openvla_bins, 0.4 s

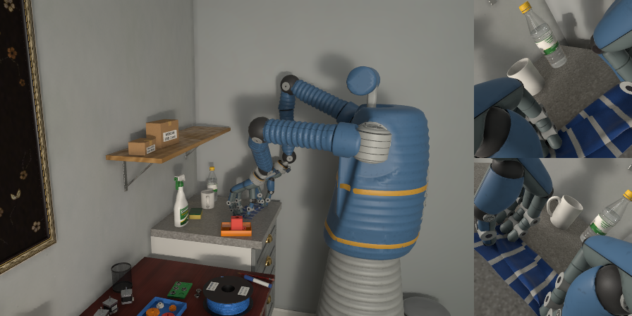R 159 265 2280, 1 98 21, -99 -3 16, 0, tips 26 65 199, 38 79 199, 7 77 198, -22 81 193. L 40 295 2136, -2 98 22, 83 14 -54, 26, tips 27 -49 198, 37 -102 200, 7 -101 200, -22 -101 194. Camera 1637, 0 -98 -21

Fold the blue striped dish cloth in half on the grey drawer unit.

128 128 128 128 128 128 1 128 128 128 128 128 128 128 128 128 128 128 128 116 127 136 128 128 126 133 128 150 127 128 103 127 128 106 127 128 109 128
